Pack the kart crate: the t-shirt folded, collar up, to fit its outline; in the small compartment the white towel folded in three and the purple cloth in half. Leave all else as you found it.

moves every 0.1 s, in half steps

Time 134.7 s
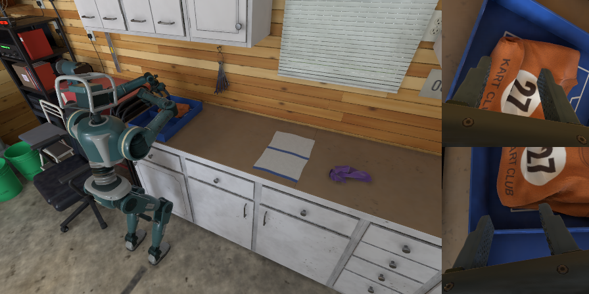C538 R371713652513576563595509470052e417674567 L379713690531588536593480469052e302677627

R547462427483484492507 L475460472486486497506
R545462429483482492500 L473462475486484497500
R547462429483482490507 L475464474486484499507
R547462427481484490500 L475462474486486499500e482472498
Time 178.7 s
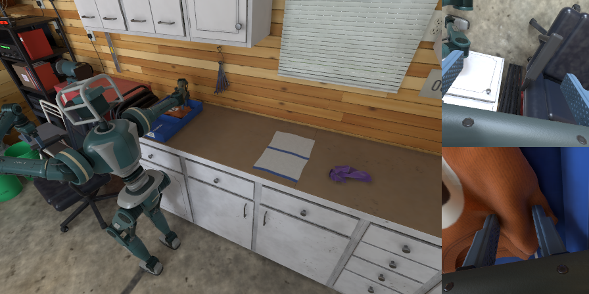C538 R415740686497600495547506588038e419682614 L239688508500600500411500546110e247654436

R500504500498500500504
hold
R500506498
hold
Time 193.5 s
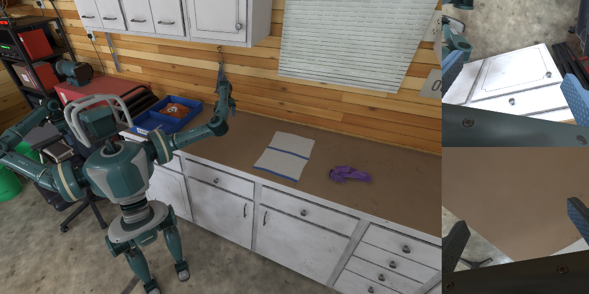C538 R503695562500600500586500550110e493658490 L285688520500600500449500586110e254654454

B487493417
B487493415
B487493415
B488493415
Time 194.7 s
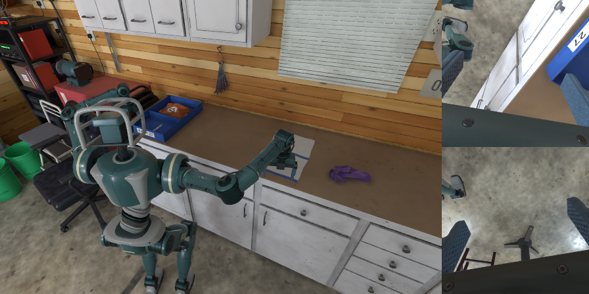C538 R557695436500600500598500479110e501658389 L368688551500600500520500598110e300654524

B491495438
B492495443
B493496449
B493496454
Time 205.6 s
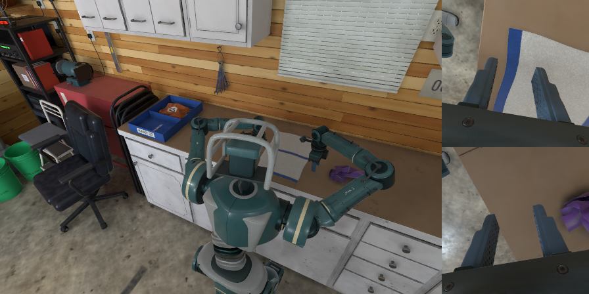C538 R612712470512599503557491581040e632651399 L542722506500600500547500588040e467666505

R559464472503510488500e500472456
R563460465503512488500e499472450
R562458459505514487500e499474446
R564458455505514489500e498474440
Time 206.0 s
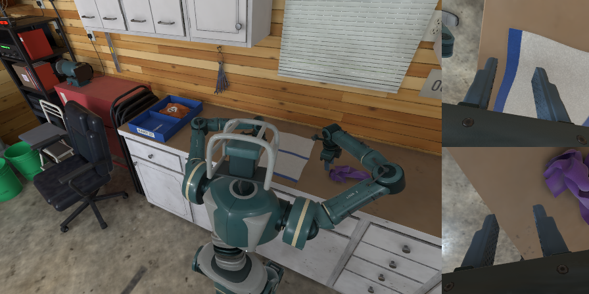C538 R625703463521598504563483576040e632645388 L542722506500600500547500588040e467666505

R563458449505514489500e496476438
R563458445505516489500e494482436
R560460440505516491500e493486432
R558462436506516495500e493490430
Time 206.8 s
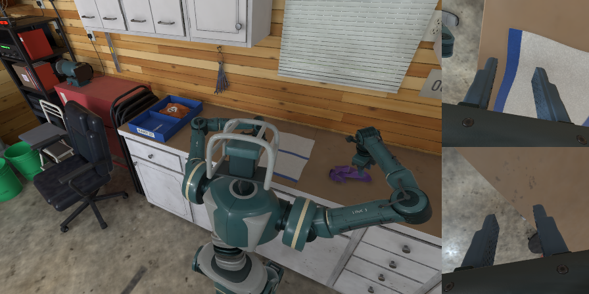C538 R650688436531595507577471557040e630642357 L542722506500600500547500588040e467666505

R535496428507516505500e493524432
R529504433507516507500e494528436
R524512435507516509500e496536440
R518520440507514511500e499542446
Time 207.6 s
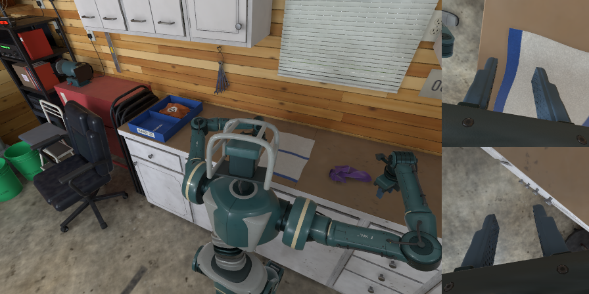C538 R658695411515598513591481537040e629660334 L542722506500600500547500588040e467666505

R487544487506502518500e509554485
R482542498506498518500e509550491
R479540506504494516500e512550499
R473536515504492516500e517552510
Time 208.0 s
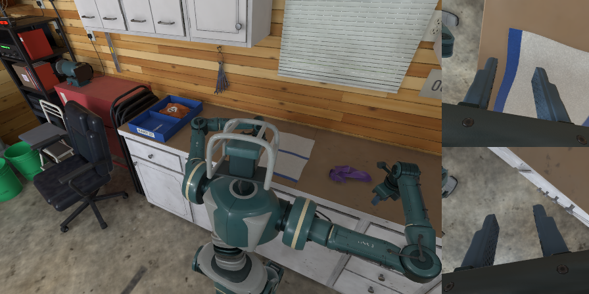C538 R655705410502598518592491537040e631671332 L542722506500600500547500588040e467666505

R470532521503490514500e518550514
R469528527501488512500e520544522
R467524532501486512500e521534528
R465520534501484510500e519526530
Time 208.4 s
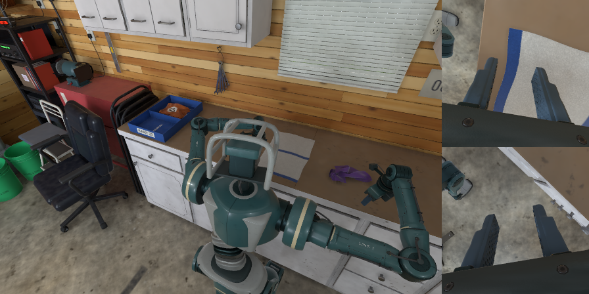C538 R648711416491598519589499545040e635681336 L542722506500600500547500588040e467666505

R463514534499482506500e518526534
R465508534498482504500e518520536
R467504533498482502500e516510537 Le500496498
R467504532498482500500e516504537
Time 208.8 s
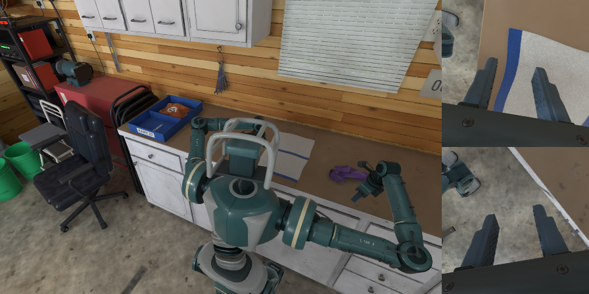C538 R641714423485597517583503556040e639685344 L542722506500600500547500588040e467666505

R467498532496482498500e514498541 Le500498498
R471496527496484496500e514494541
R474494523495484494500e509490533 Le500502500
R476494521495484494500e507486531
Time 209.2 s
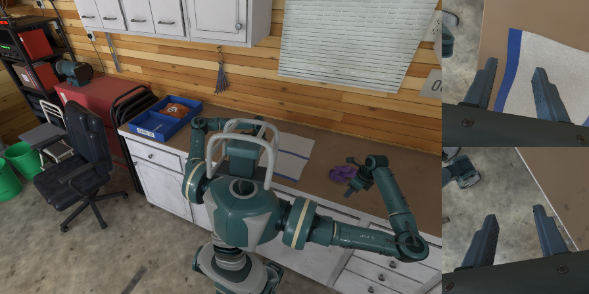C538 R634713429485598512575503566040e642684352 L542722506500600500547500588040e467665505

R480492518495486492500e505480530
R481492514495488492500e505480530
R483490512495490492500e504484524
R487492509495490492500e502480524
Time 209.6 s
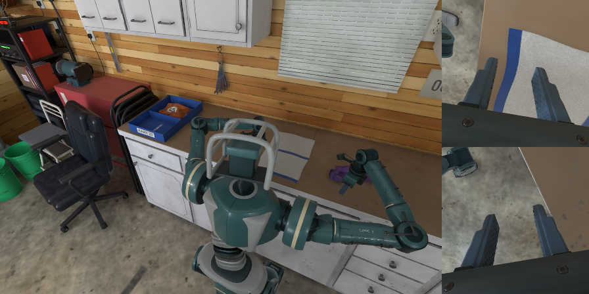C538 R630711432490599507568502573040e643680358 L542722506500600500547500588040e467666505

R491492509495492492500e502480520
R493492507495494492500e502484516
R492492505495494492500e500480518
R494492503495494492500e499480512
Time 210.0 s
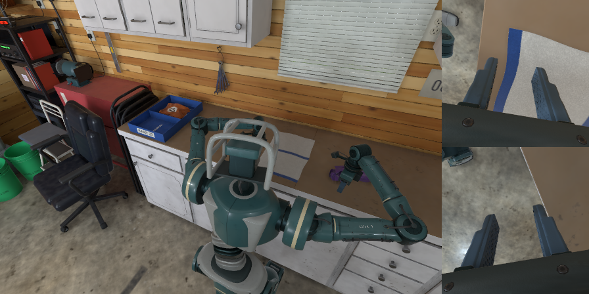C538 R628709434496600503564501577040e643676362 L542722506500600500547500588040e467666505

R496494502497496494500
R496496502498496496500
R498496502498498496500
R498496502
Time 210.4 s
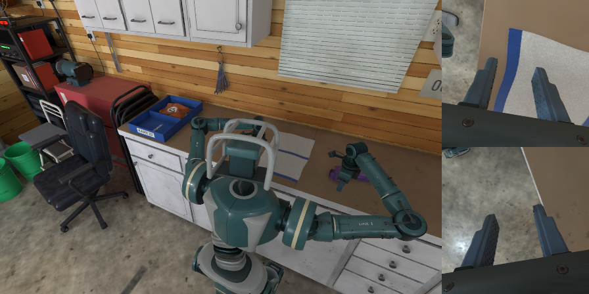C538 R627708434499600500562500578040e644674364 L542722506500600500547500588040e467666505

R500498500500498498500
Re498492500
R500500500
hold
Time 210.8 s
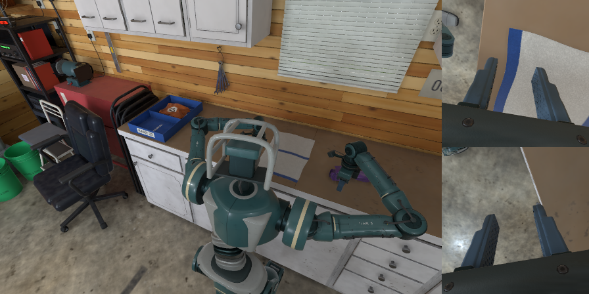C538 R627708434500600500561500579040e643673364 L542722506500600500547500588040e467666505

hold
R479512528500498500500 L500502500
R456522557500494500500 L500504500
R447528568498492500500 L498508502
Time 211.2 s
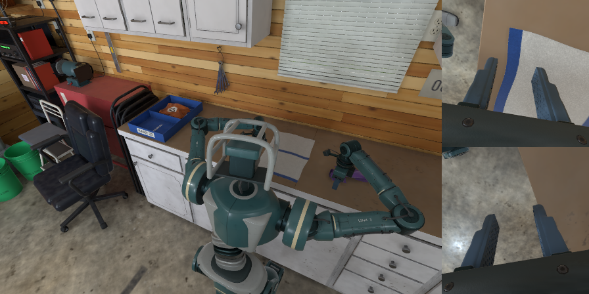C538 R623710440500600500560500580040e644672370 L542722506500600500547500588040e467666505

R448528566498494500500 L500508502
R450526565500494500500 L500506502
R449526568502492500500e488490576 L500506502
R447528568502492500500e484492576 L498506502
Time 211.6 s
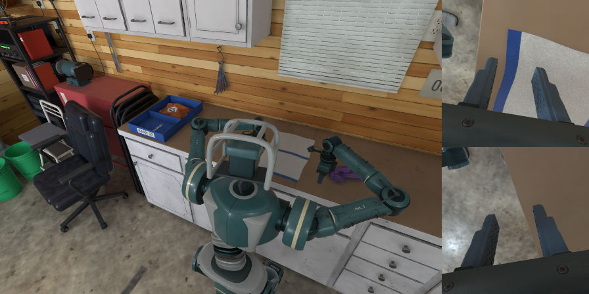C538 R611716455500600499555500583040e642670388 L542724507500600500547500588040e467667505

R448526566500492500500e480496576 L498506500
R448528566500492502500e476502577 L500506500
R448528566502492502500 L500506502
R448526566502492500500 L500504502
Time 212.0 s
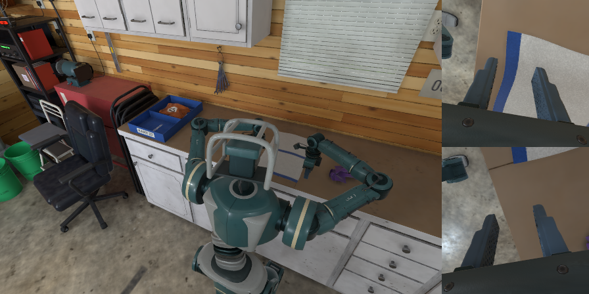C538 R600722469500600499550501587040e637670404 L542725507500600500547500588040e466667505

R450528563500494500500 L500508502
R464536546500496500500 L500524502
R480546524 L500542504
R487552513 L500552504
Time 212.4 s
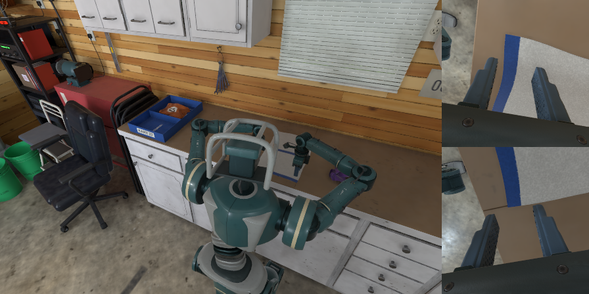C538 R592730479500600499547501588040e631674416 L542730508500600500547500588040e467670506

R487548513e493514513 L500548504
R493530509 L498530502
hold
hold
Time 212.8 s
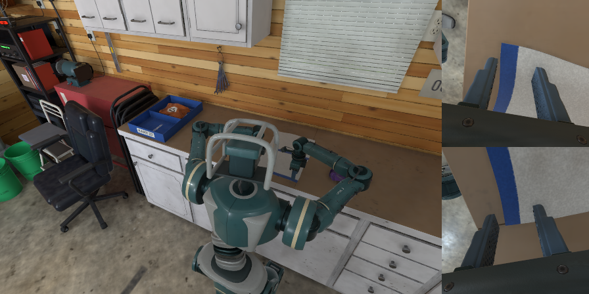C538 R591737481500600499547501588040e630676418 L542737508500600500547500588040e467673506

hold
R500510504 L502510504500498498500
R503520508502500500500 L505522506
R503526508 L503526508
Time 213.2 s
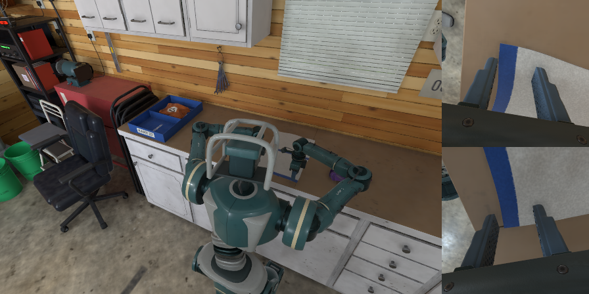C538 R591739482500600500547500588040e630677418 L542739509501600500547500589040e467674506

R505522506 L503524508
R502514504 L502514504
hold
L500500500
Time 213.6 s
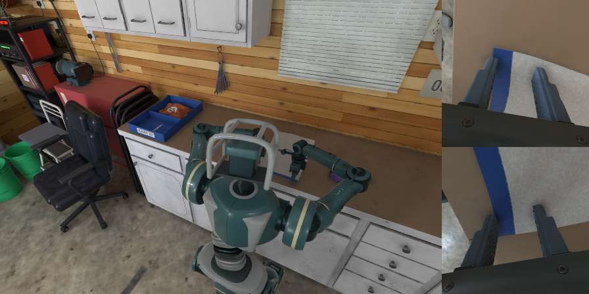C538 R591742483500600500547500588040e630679419 L543742510501600500547500588040e467676506

L500500500
hold
R500502500 L500502500
R500506500 L500506500
R500508500 L500508500
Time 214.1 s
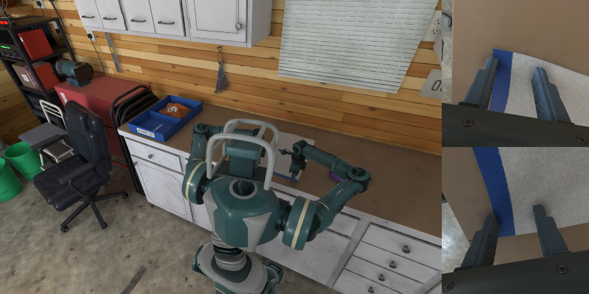C538 R591743483500600500547500588040e630679419 L543743510501600500547500588040e467676507

R500506500 L500506500
R500506500 L500506500
R500508500500500500492 L500508500498500500492
L500510500
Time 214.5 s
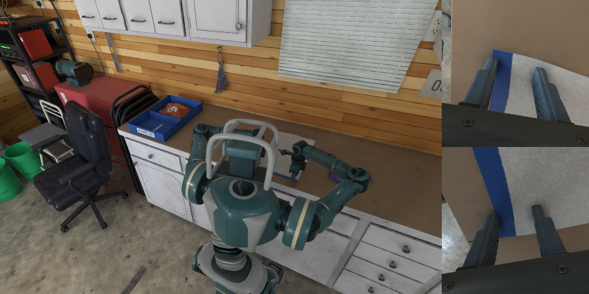C538 R591743483500600500547500588033e630679419 L543743510501600500547500588035e468677507

hold
L500508500
R502508500500500500493 L500508500500500500493
hold
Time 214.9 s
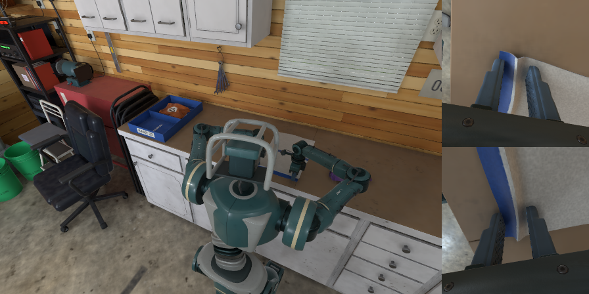C538 R591743482500600501547499588026e630679419 L543743510501600500547499588026e468677507

R502506500
hold
R502508502500500500494 L498506500498500502494
hold
R502506500 L500508500500500500500
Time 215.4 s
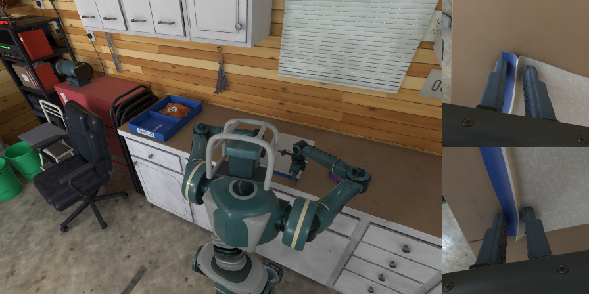C538 R591743483500600501547499588020e630679419 L543743509500600500547500588020e468677507

hold
R502508500500500500490 L500508500500500500490
R500508500500500500490 L500508500498500500490
R500506500498500500494 L498506500498500500494
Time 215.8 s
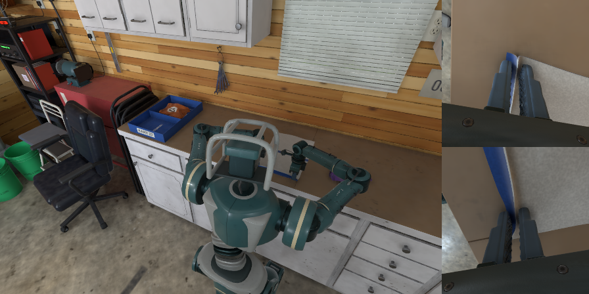C538 R591743483500600501547499588010e630679419 L543743509501600500547500588010e468677507

R500508500498500500495 L498508502500500500495
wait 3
L500506500
R500506500
hold
L498508500
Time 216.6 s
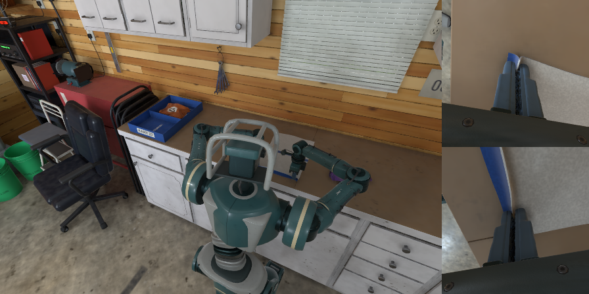C538 R591743483500600500547500588003e630679419 L543743509501600500547499588003e468677507

R500508500
hold
hold
hold
hold
R500506500
hold
hold
R500508500
hold
hold
hold
hold
R500506500
hold
hold
R500508500
hold
hold
hold
hold
R500506500
hold
hold
R500508500
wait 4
R500506500
hold
hold
R500508500
hold
hold
hold
R500506500
hold
hold
R500508500
hold
hold
R502492502502500500500 L500494504500500500500
R505478506504500498500 L501478506504500500500
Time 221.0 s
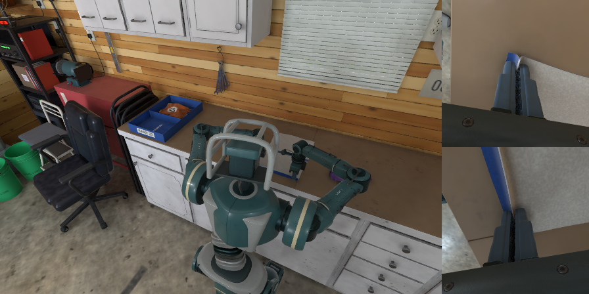C538 R592742483500600501547499588003e630679419 L543742510501600501547499588003e467677507

R507466507506500495500 L501464508506500499500
R505460506506500495500 L501460508506500499500
R509454511508500497500 L505454512506500497500
R510448517508500497500 L508448517508500497500
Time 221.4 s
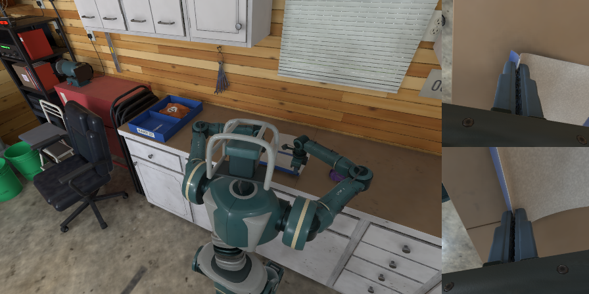C538 R593733485503600507547493588003e630675418 L544733512503600505547494588003e467673506

R512442519508500495500 L510444521508500497500
R512444519506500495500e492468501 L508444519508500497500e499468494
R512444519506500495500 L508442519508500495500
R510444519508500495500 L510442519508500495500
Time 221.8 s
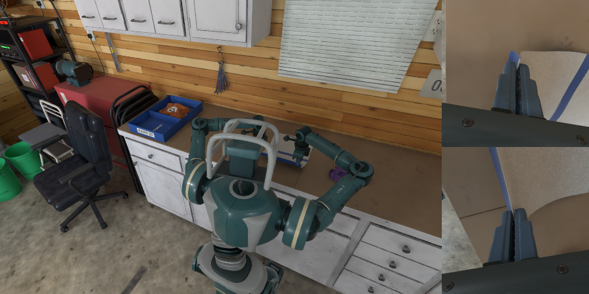C538 R595720490506599511547487587003e629669418 L546720516506599511546488588003e467667505

R512442519508500495500 L510444521508500497500
R512442519508500495500 L510444519508500497500
R510442519506500495500 L508442519506500497500
R510438517506500495500 L508438519506500497500
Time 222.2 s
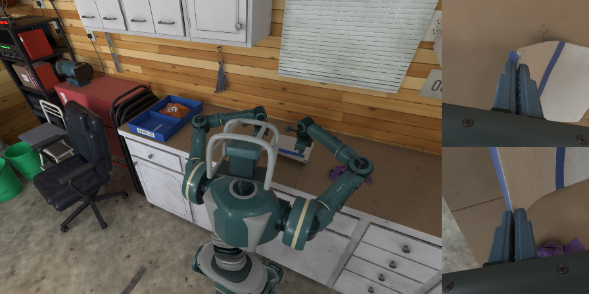C538 R598707494509598517546481587003e627664419 L548708521508598516546482587003e469662504

R510438517506500497500e486468501 L508438519508500497500e509468489
R512438517506500497500 L510438517508500497500
R510436517506500495500 L510436519506500497500
R510438517506500495500 L508438519506500497500
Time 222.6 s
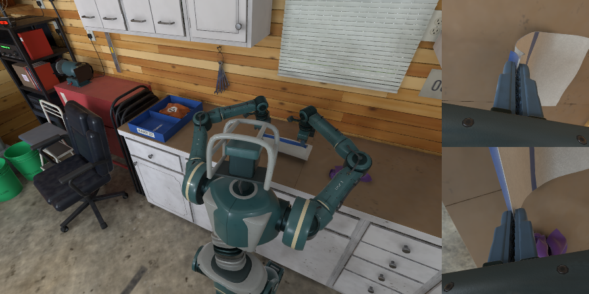C538 R600693498511597521546476586003e623658419 L551694524511597520546477586003e471656501

R510438517508500497500 L508438519508500497500
R510438515508500497500 L508436517508500497500
R507432511506500495500 L505434512506500497500e513468485
R505430508506500495500 L503430508506500497500
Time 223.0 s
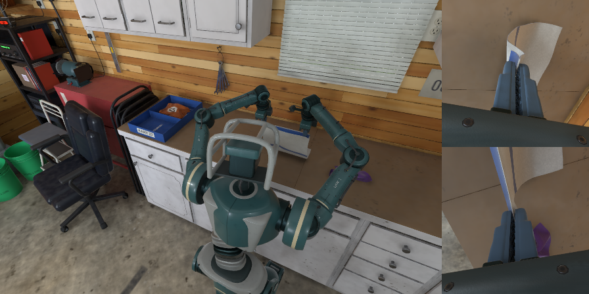C538 R601679501513596525545472585003e619652421 L552680527513596524545473585003e474651499

R502428504506500495500 L501428506506500497500
R502428502506500497500e474464499 L502430504506500497500
R502428502506500497500e472462499 L502428504508500497500
R502434502506500495500 L500432504506500497500
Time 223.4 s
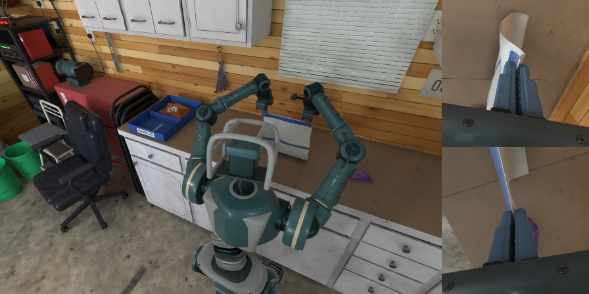C538 R602664501515594529544467583003e614645421 L553664528515595529545468584003e478644495

R502458502 L500458502504500498500
L500488502
hold
hold
